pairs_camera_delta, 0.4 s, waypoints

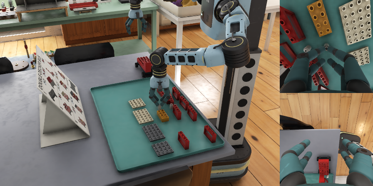R -22 -387 1760, 3 85 52, 95 -18 24, 80, tips 19 -48 131, 19 48 131, -19 48 131, -19 -48 131. L 89 37 1298, 3 85 52, -100 0 6, 4, tips 19 10 131, 19 -10 131, -19 -10 131, -19 10 131. Base. Camera 1510, -3 -85 -52

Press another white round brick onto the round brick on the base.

R: position x=+0 y=+0 z=+0 grip=+1 index index_x=+0 index_y=+1 index_z=+0 middle middle_x=+0 middle_y=+0 middle_z=+0 ring ring_x=+0 ring_y=-1 ring_z=+0 | L: position x=+0 y=+4 z=+3 grip=+1 thumb thumb_x=+0 thumb_y=+0 thumb_z=+0 index index_x=+0 index_y=+0 index_z=+0 middle middle_x=+0 middle_y=+0 middle_z=+0 ring ring_x=+0 ring_y=+0 ring_z=+0 | base forward=+0 left=+0 turn_left=+0.0
